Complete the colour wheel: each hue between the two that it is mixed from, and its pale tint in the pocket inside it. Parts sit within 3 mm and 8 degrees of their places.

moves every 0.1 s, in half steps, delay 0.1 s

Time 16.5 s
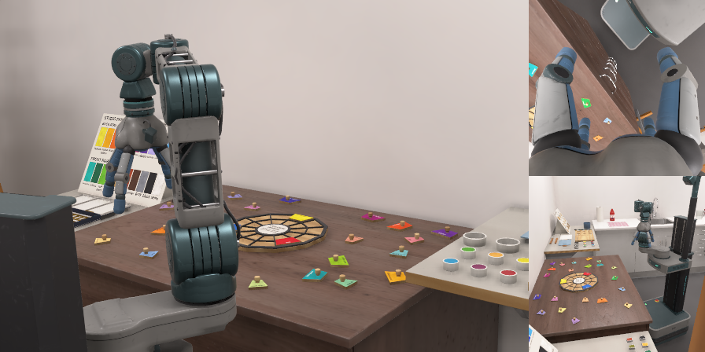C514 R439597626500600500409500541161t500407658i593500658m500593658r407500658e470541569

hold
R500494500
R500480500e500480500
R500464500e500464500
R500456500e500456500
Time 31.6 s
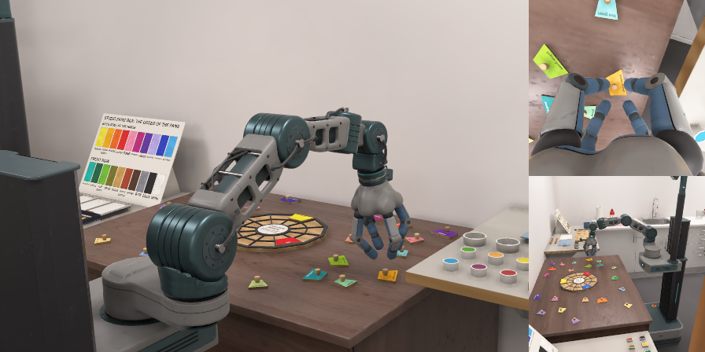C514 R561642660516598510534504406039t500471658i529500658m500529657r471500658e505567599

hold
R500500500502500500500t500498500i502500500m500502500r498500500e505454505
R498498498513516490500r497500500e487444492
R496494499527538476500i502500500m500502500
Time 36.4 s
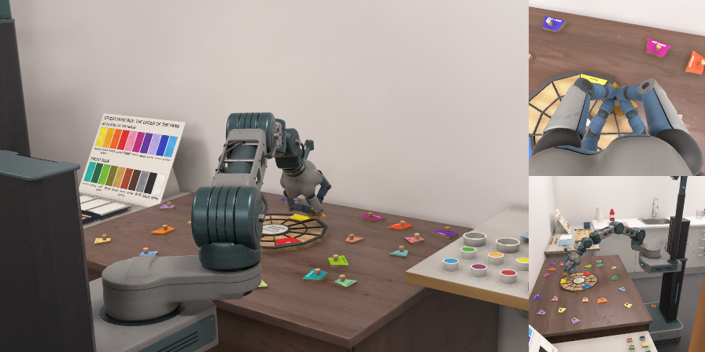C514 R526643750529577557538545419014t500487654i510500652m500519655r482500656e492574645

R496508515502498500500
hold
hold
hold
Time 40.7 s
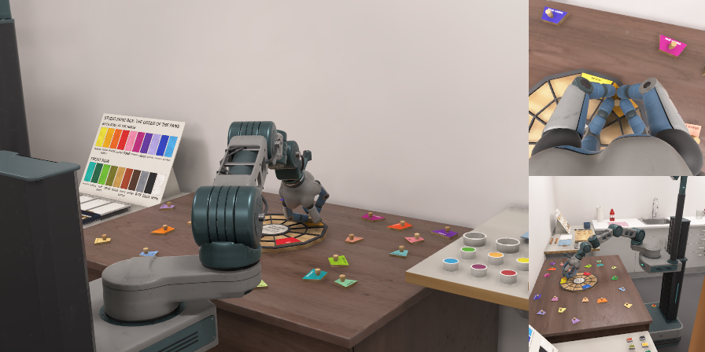C514 R525650753527576559541546421019t500482655i515500654m500520655r481500656e492579648

R498500498m500508502r492500502
Rm500507502r493500502
R498500500i502500501m500507503r493500503
R498494500m500507503r493500503
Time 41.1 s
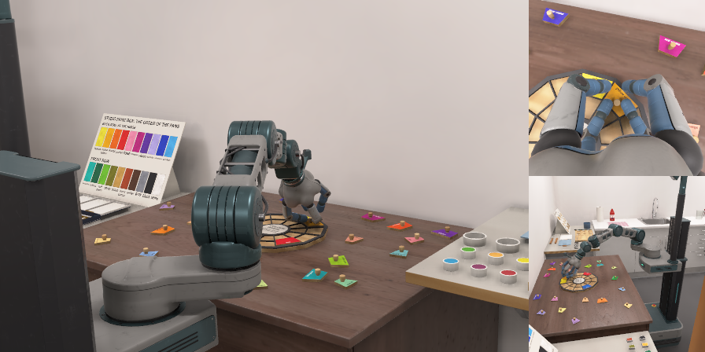C514 R525649753528576559541546421031t500474657i525500657m500524656r476500656e492578648

R500484500
R502472500t500499500i501500500m500506501r494500501
R516468496500502500500m500501500r500500499
R533472489502506500500t500498500i502500500m500498499
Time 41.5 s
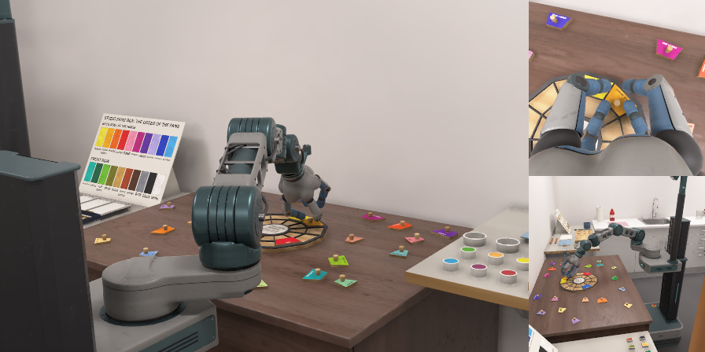C514 R525645753527576558541546421038t500474657i526500658m500531659r470500659e492577647

R556480482504508497500
R575486475506510497500t500498500i502500500m500499499
R593492473506514497500e534508481
R607496469506516497500i502500500m500501500r499500500e540518482
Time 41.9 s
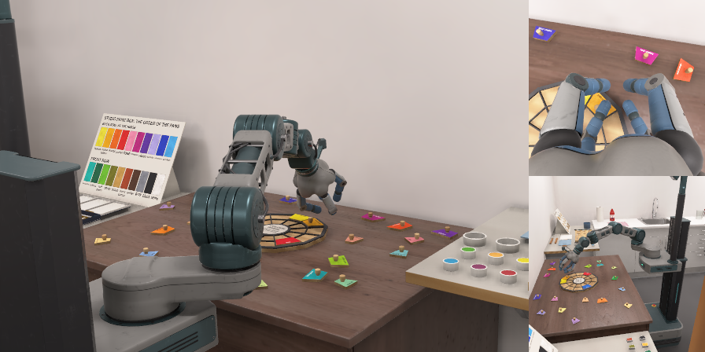C514 R538641749532574559536547420038t500471657i528500658m500529658r471500658e496575645

R616500465507516495500t500499500m500501500e544516486
R626498462509518495500t500498500i502500500m500502500r498500500e546512481
R626500462507518495500e546522485
R626500466507518493500t500498500i502500500m500502500e545526492
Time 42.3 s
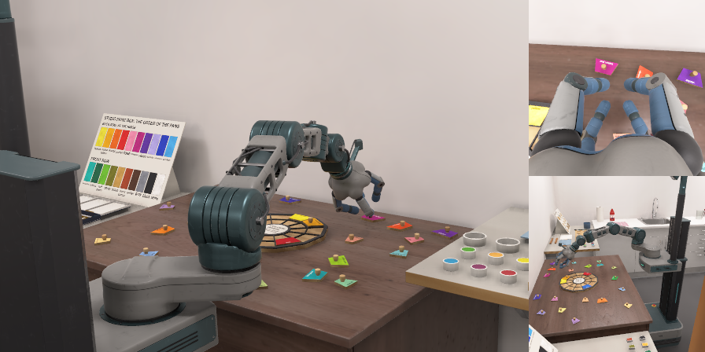C514 R563641742542570558527551418041t500470657i530500658m500530658r470500658e505578641

R627498468507518493500r499500500
R625500466507518493500
R616502465507518493500
R606504465507516493500
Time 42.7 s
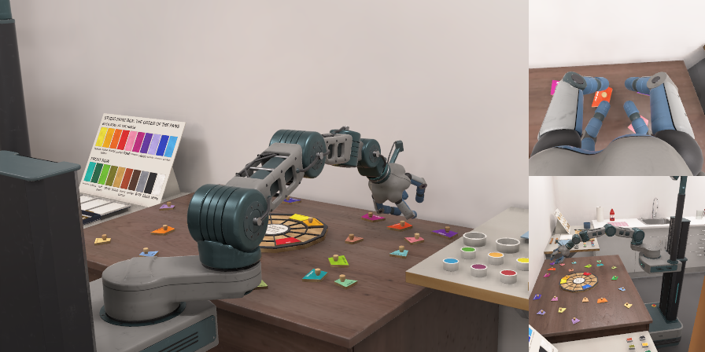C514 R590641735552566555519553418044t500468657i531500658m500531658r469500658e515583641

R589508473505512495500
R570512480503510495500
R547516489503508495500
R531516492
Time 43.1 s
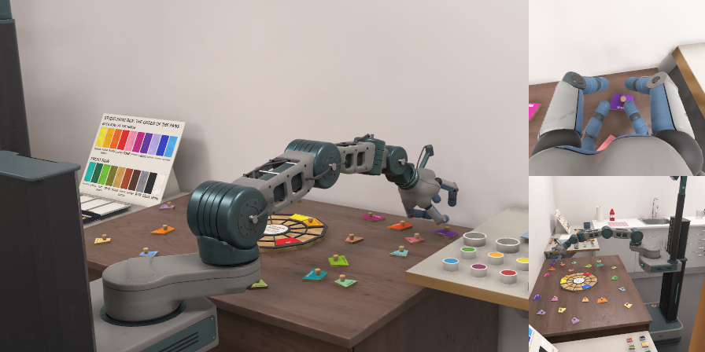C514 R607643729558562552514555418044t500468657i532500658m500531658r469500658e522589642

R518512496
R506504499500502500500
R498502500
hold
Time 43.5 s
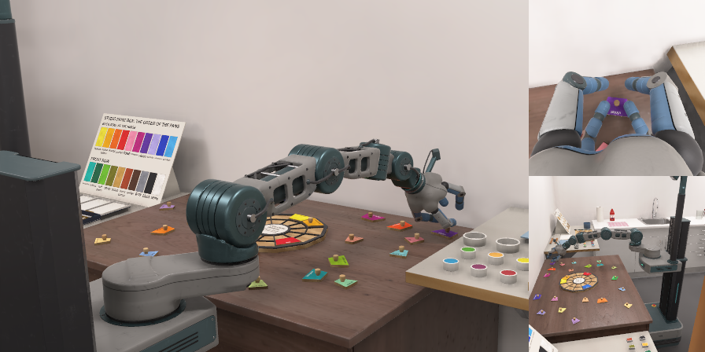C514 R610645729560562551513556418044t500468657i532500658m500531658r469500658e524592643

hold
R507516505t500501500i497500499m500496499r504500499
R512532510t500505498i492500497m500492497r509500497
R510534511t500504500i495500500m500496500r504500500
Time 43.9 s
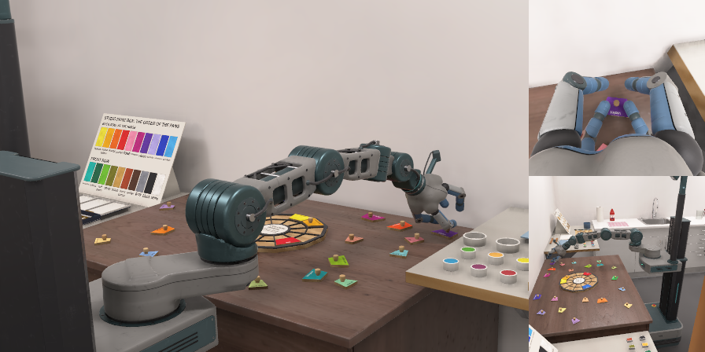C514 R611647729560562551512556418042t500469657i530500657m500530657r470500657e524593644

R507526503t500504501i497500501m500496501r504500501
R502514498t500502501i498500501r501500501
R500510498t500509500i492500500m500492500r507500500
R498508500t500504499i498500499m500498499r502500499
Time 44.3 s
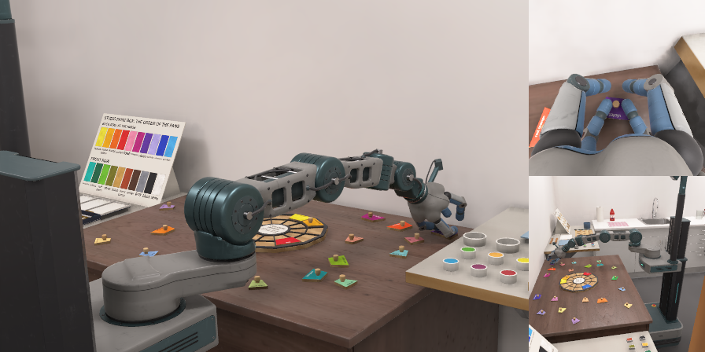C514 R612652730560562551513556418032t500474657i525500657m500525658r475500657e524597646

R498506498t500504498i494500497m500493497r507500497
R498502500t500506497i489500495m500489495r512500495
Rt500508497i487500495m500486495r514500495
Rm500488495r512500495
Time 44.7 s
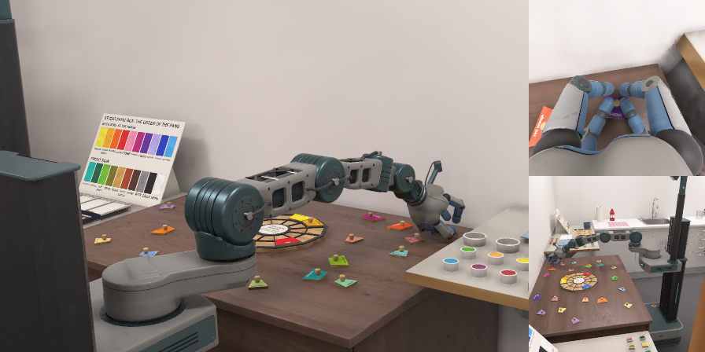C514 R612653730560562551513556418018t500482655i516500654m500519656r481500656e524598646

hold
R500490498e499502492
R495480497i499500500
R483464494
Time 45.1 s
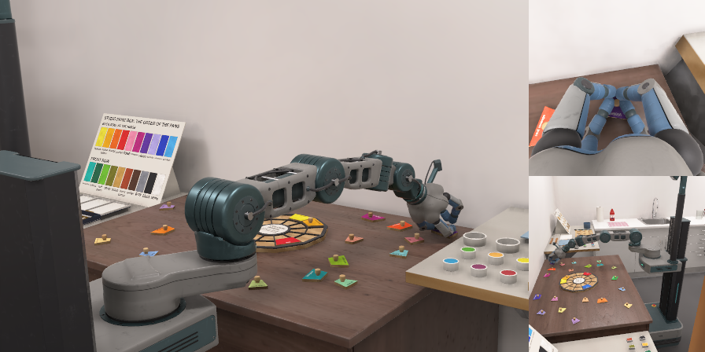C514 R612651730560562551513556418014t500486654i510500652m500518656r482500656e524598645

R465456497500498500500
R443458496500496500500
R423470495500496500500
R402482496500494500500
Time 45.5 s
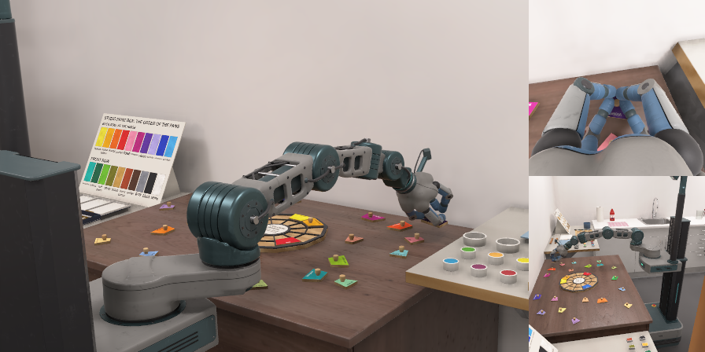C514 R603643729559561552514556418014t500486654i510500652m500518656r482500656e521590641

R387490498500494500500
R374498498498494500500
R366504497498492500500
R364502495498492502500e431468471
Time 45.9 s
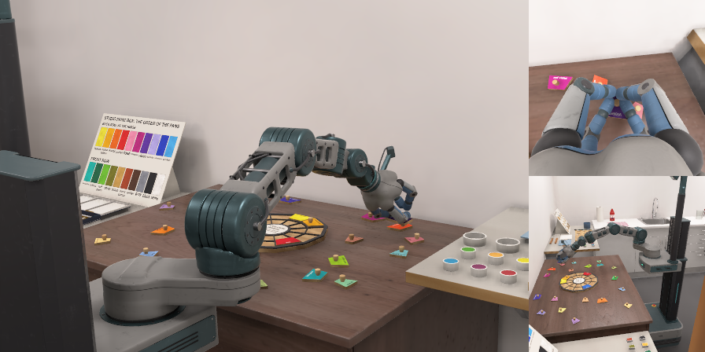C514 R579642728557561555518556419014t500486654i510500652m500518656r482500656e510580634

R366500493498492502500e429474472
R368498494498494500500
R368500496500494500500
R368502498500492500500
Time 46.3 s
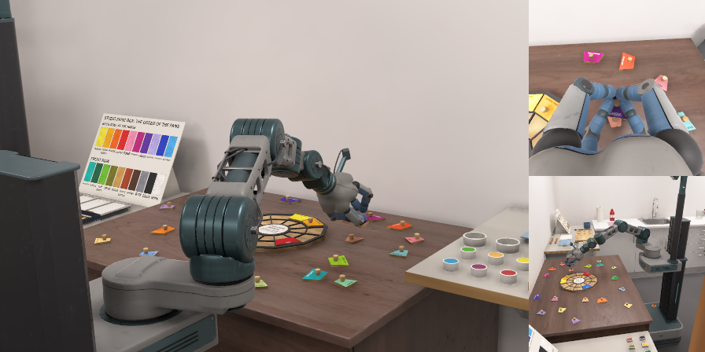C514 R551641726554561558523556420014t500486654i510500652m500518656r482500656e495574628

R370502496498492500500
R370498496498494500500
R370496496498494502500
R368498494498494502500
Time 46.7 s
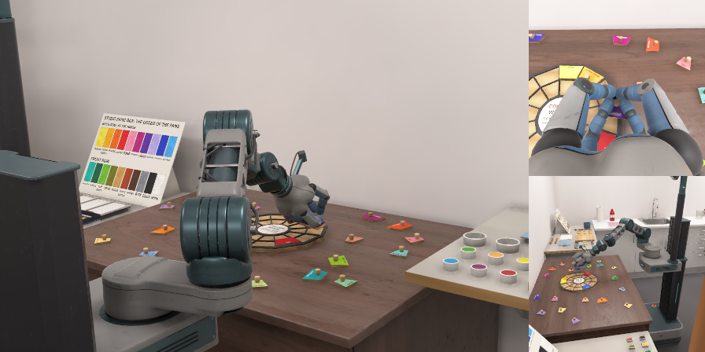C514 R524641726551561561527556422014t500486654i510500652m500518656r482500656e481569625

R368500492500492500500
R374502496500492500500e439500495
R388504496500494500500
R407506497498496500500
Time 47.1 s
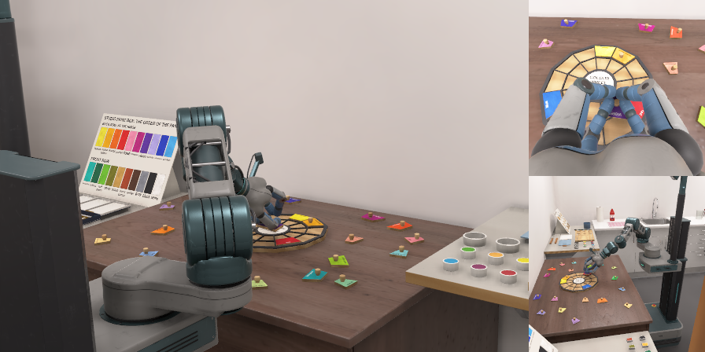C514 R497641724547561564531556423014t500486654i510500652m500518656r482500656e468566623

R425510498498496500500
R447512499
R467514499
R482510501
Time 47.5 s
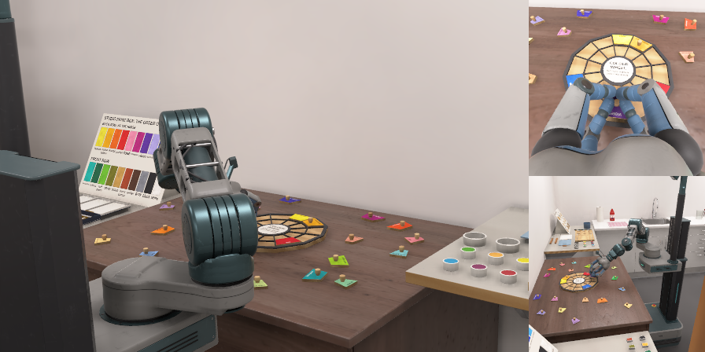C514 R483643724546562564532556424014t500486654i510500652m500518656r482500656e461567623

hold
hold
hold
hold
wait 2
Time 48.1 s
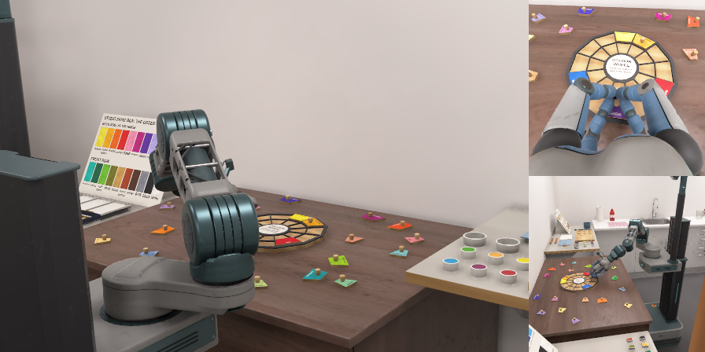C514 R482644724546562564532556423014t500486654i510500652m500518656r482500656e459568624

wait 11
R500512500500496500500
R500522500500492500500
R500524500
R500516500
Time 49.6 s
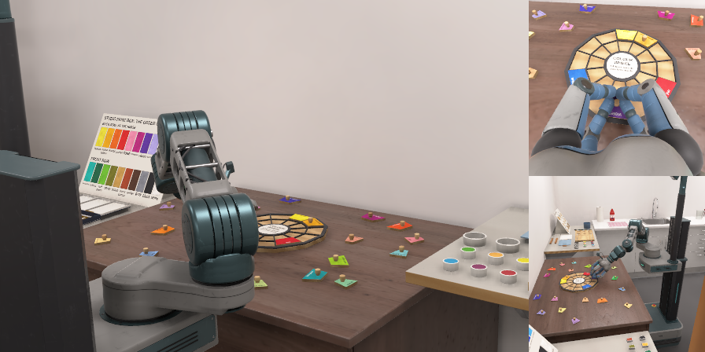C514 R482646724544562565534556424014t500486654i510500652m500518656r482500656e460568624

R498514502
R498512502
Rt500497501i503500501m500493497r507500497
R500502502t500492503i511500504m500501500r499500500
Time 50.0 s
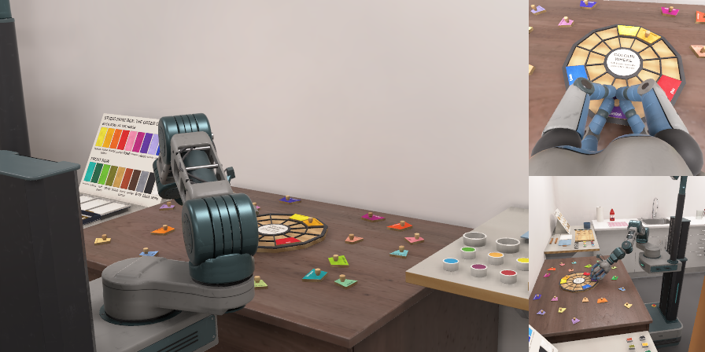C514 R482650724543562566535556425014t500486654i510500652m500518656r482500656e460570625

Rt500489503i515500505m500507501r493500501
R500500502t500491503i513500504m500507501r492500501
R500500500m500508501r492500501
R500500500
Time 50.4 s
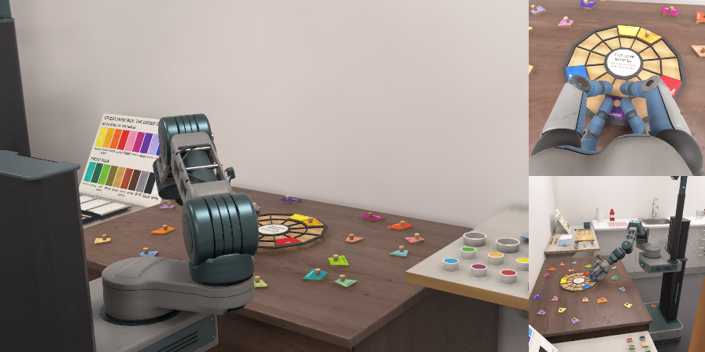C514 R482649724543561566535556425027t500476657i522500657m500522656r478500656e460570625

R500498500m500507502r494500502
R500494500r494500502
R500484498
R504474497t500499500i501500500m500504501r496500501
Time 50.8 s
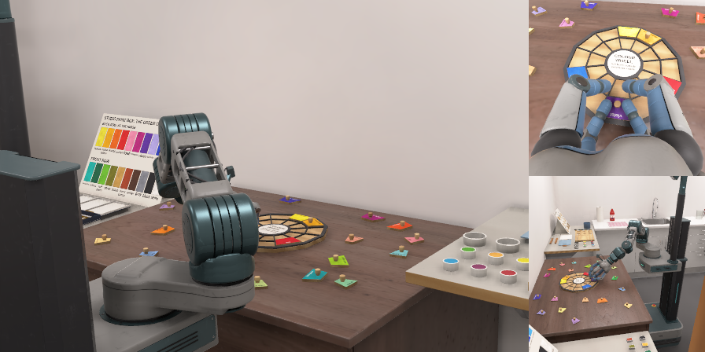C514 R482648724543562566535556425034t500474658i525500657m500527657r473500657e460570625

R518470497500504500500m500499500r501500500
R536474497498508500500i502500500
R560480498496514503500m500498499r502500499
R582484496496520503500t500499499i502500500m500500499
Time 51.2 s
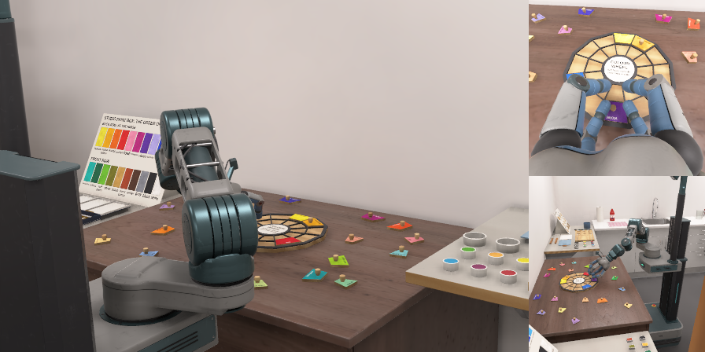C514 R485643724545562564533555423037t500473658i526500657m500529658r471500658e462567623

R602490494497524505500t500499500
R616496494497528505500t500498500i502500500m500501500r499500500e543512518
R630498494495530505500e550520523
R637498495495530505500t500498500m500501500r498500500
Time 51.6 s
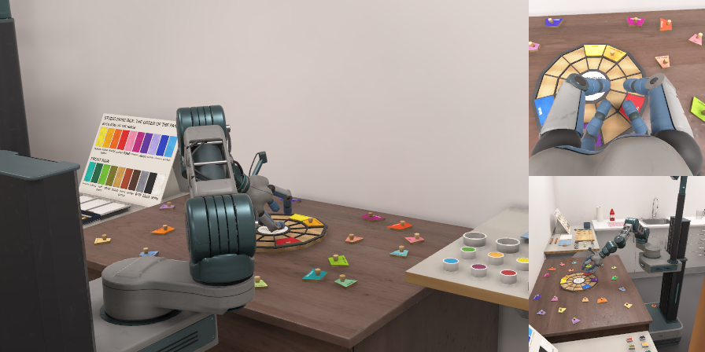C514 R506641723553565554518554418038t500472658i528500657m500528657r472500657e469567626

R639498497495532507500i501500500
R639498499497532507500t500498500i502500500m500502500r498500500
R637498501497532505500t500499500
R639498497497532505500t500499500m500502500r498500500
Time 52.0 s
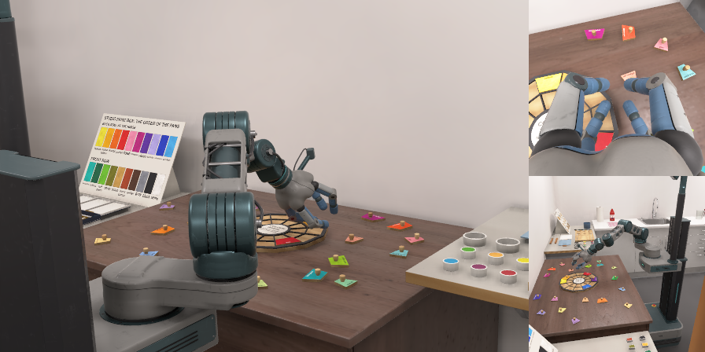C514 R535641722560570539496551414041t500470658i530500657m500529657r470500657e482571634

R637500495497532507500t500499500i501500500
R635500495497532507500
R629500496499530506500
R617502498499526504500
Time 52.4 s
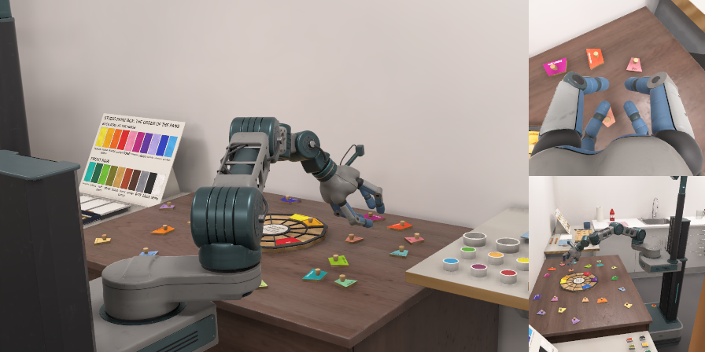C514 R564641720564574522474548416044t500469658i531500657m500531657r468500657e495577646

R600504494501522504500
R580510497500518502500
R556516496500514500500
R534520499500508500500
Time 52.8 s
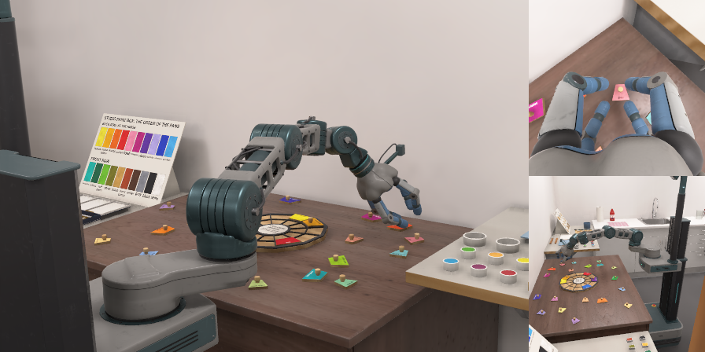C514 R585642719564577511458546421044t500468658i531500657m500531657r468500657e505583657

R516512500
hold
R500500500
hold
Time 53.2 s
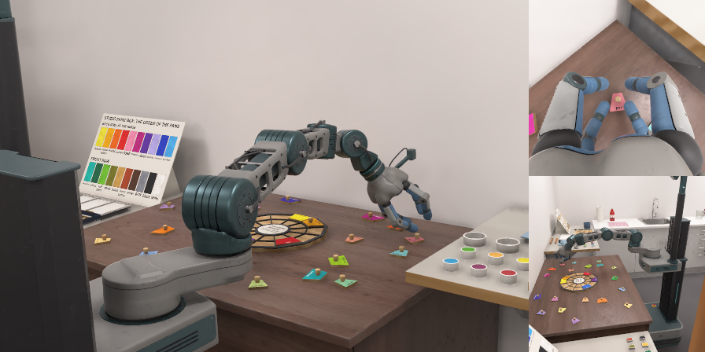C514 R589645719564577508455545423044t500468658i531500657m500531657r468500657e506586660

hold
R510516501t500503499i497500499m500497499r503500499
R518532499t500506498i492500497m500492497r508500497
R516536498t500505500i496500500m500496500r505500500
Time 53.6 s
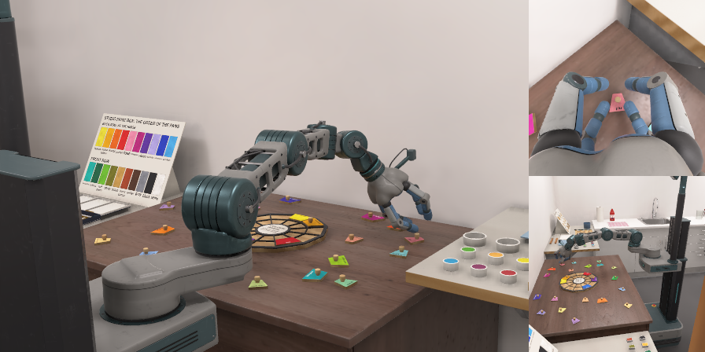C514 R590646719564576508456546423043t500469657i531500657m500531657r469500657e507587660

R508524499t500499500i500500501m500500501r500500501
R500514500t500502499i497500499m500497499r503500499
R496510501t500508501i492500501m500492501r508500501
R496508499t500510501i490500501m500490501r510500501
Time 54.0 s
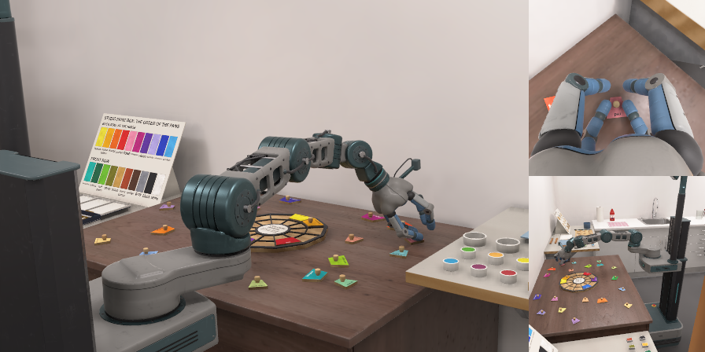C514 R592652719564577508455545423036t500472656i527500657m500527657r473500657e508591661

R498504498t500510501i491500501m500491501r509500501
Rt500499499i500500499m500499499r501500499
R502504498t500499497i498500496m500495495r506500495
R501506496t500501496i494500494m500491493r511500492
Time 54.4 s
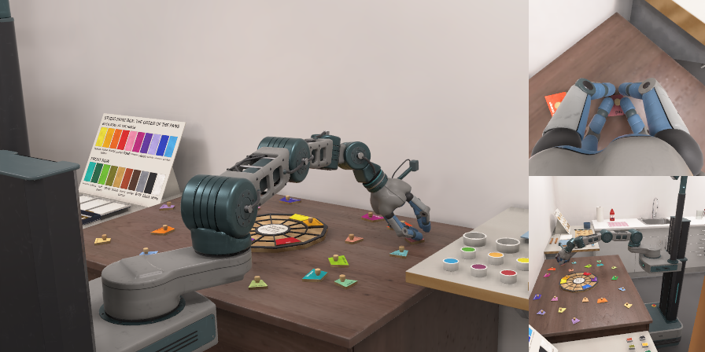C514 R591652719564576509456546423019t500483657i518500657m500521658r478500659e508590660

R499502496t500504497m500490494
R498490498t500504499i493500497m500491496r510500495
R492478499i496500499
R480464499500492500500i498500500e495476477
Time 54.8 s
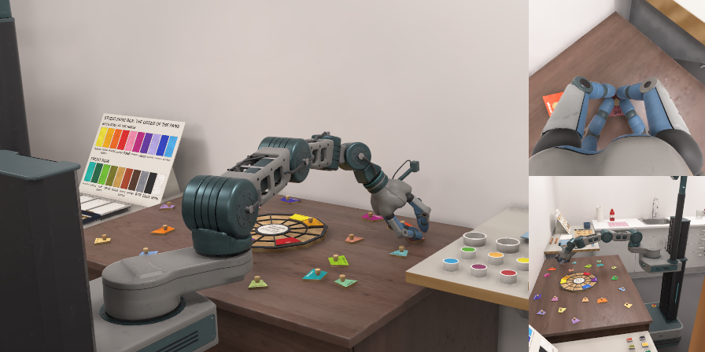C514 R591652718564576508456546423015t500484654i512500652m500518655r481500655e508590660

R464456503500482500500
R446460506500470500500
R427470510500458500500
R407484511500448502500
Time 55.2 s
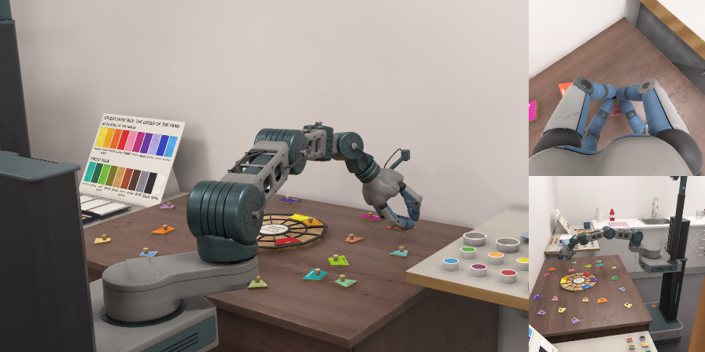C514 R584644719563576516465546418014t500485654i510500652m500518655r481500655e506583652

R392490509500440502500
R380496511500432502500
R375498514500428502500
R373500514498428502500
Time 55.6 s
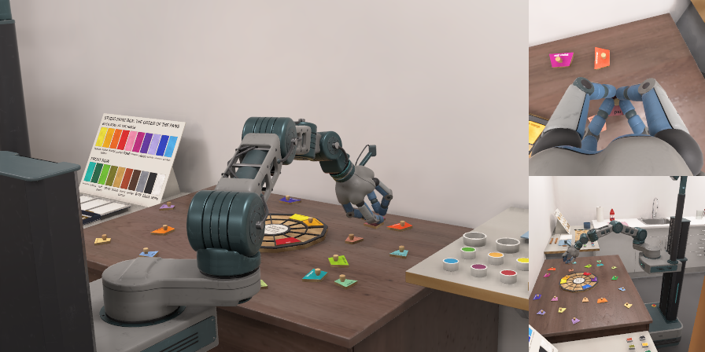C514 R563642722552576540502546411014t500485654i510500652m500518655r481500655e500574634

R371500516498426502500e484482444
R369500518500426502500
R371502516501428504500
R377504515501430504500
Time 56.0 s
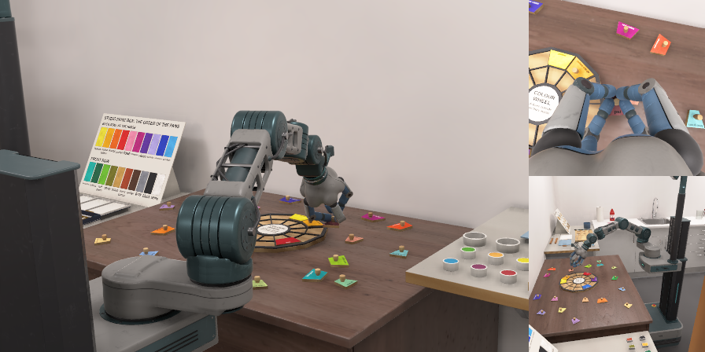C514 R535641726526576559545545423014t500485654i510500652m500518655r481500655e496569622

R389502516500436502500
R411502513500446502500
R429506512500456502500
R451512509500470502500
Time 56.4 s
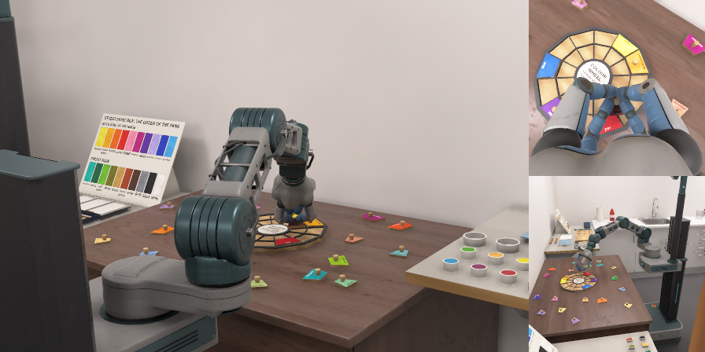C514 R511642729497576564574545450014t500485654i510500652m500518655r481500655e496568621

R470514504500480502500
R484510502e505516507
hold
hold
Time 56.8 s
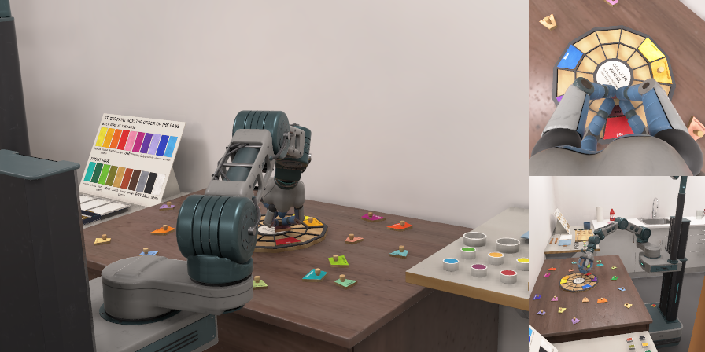C514 R504644730487576563581545462014t500485654i510500652m500518655r481500655e497570624

hold
hold
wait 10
R499510496500496500500
R499522494500492500500
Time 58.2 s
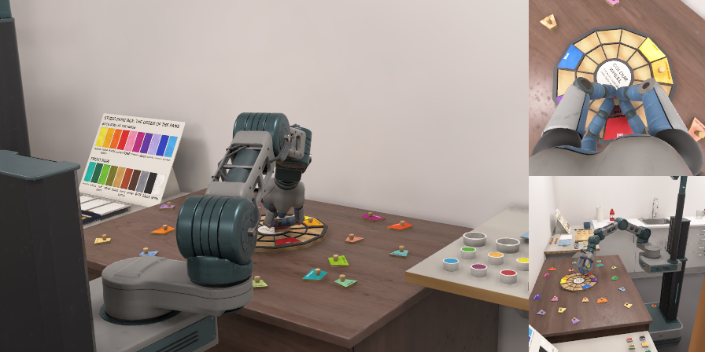C514 R504644730486576563580546462014t500485654i510500652m500518655r481500655e498570623

R501526496
R502520500
R500514502
R500512500r509500496
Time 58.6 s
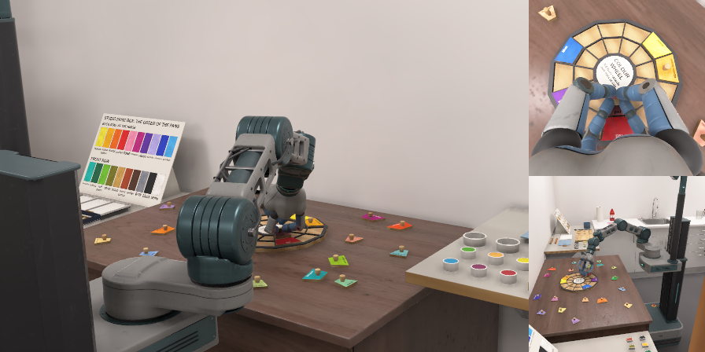C514 R504649729484576563582546465014t500485654i510500652m500518655r481500655e499572624

R500508500t500498501i504500502m500495498r505500498
Rt500493503i510500504m500502501r498500501
R498502500t500490503i514500505m500507502r493500502
R498502500t500491502i512500504m500508502r493500502
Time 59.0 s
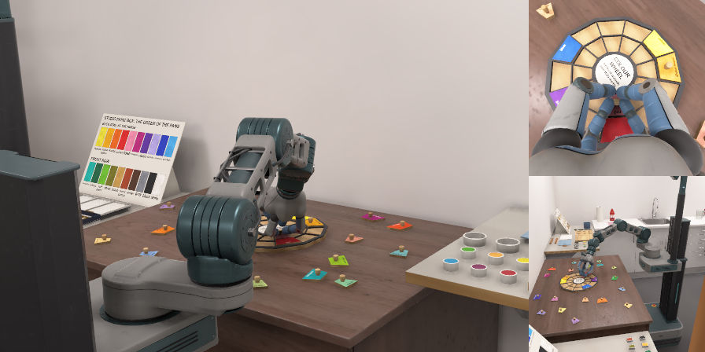C514 R504650729484576563582546465017t500483655i514500653m500519655r481500655e499573625

R500502500t500495501m500508502r492500502
R500502500m500508502r492500502
R500500500m500508503r492500503
R500496498
